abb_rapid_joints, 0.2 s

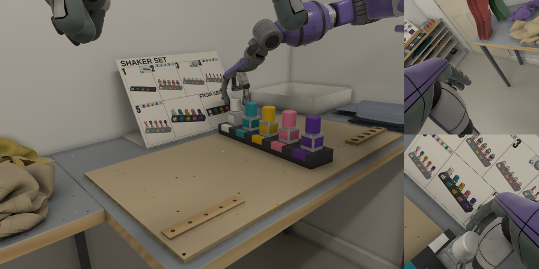R joints 130 85 -117 106 -125 56 -118, 485 -468 120, -1 0 -100, 88 -48 -1, 46, tips 15 16 124, 24 77 125, 7 77 125, -10 40 66. L joints 104 77 -45 127 73 -103 60, 430 329 331, 0 0 -100, -94 -34 0, 96, tips 15 12 123, 21 -106 124, 4 -106 125, -13 -107 122. Torso joints 437. Base. Camera 389 512 318, 20 -93 -30, -98 -20 -5
T_ROB_R: MoveAbsJ [130.0,85.5,-117.5,105.8,-125.3,56.4,-118.0], vmax, fine, tool0;
T_ROB_R: g_MoveTo 45.9;
T_ROB_R: Set_thumb [14.7,16.2,124.2];
T_ROB_R: Set_index [23.8,77.3,125.3];
T_ROB_R: Set_middle [6.7,76.9,125.2];
T_ROB_R: Set_ring [-9.8,39.9,65.9];
T_ROB_L: MoveAbsJ [103.8,77.0,-45.3,126.6,72.9,-102.7,59.8], vmax, fine, tool0;
T_ROB_L: g_MoveTo 96.0;
T_ROB_L: Set_thumb [15.0,12.0,123.1];
T_ROB_L: Set_index [21.1,-105.7,124.2];
T_ROB_L: Set_middle [4.0,-106.2,125.3];
T_ROB_L: Set_ring [-12.5,-106.9,121.5];
Set_torso [436.7];
Set_base [0.0,0.0,0.0];

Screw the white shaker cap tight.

T_ROB_R: MoveAbsJ [129.0,88.5,-115.8,100.3,-107.4,44.1,-153.7], vmax, fine, tool0;
T_ROB_R: g_MoveTo 26.0;
T_ROB_R: Set_thumb [14.8,28.2,124.2];
T_ROB_R: Set_index [23.8,65.3,125.3];
T_ROB_R: Set_middle [6.7,64.9,125.2];
T_ROB_R: Set_ring [-9.8,39.9,66.0];
T_ROB_L: MoveAbsJ [103.8,76.9,-45.3,126.6,72.8,-102.8,59.8], vmax, fine, tool0;
Set_base [-0.1,-0.1,0.0];
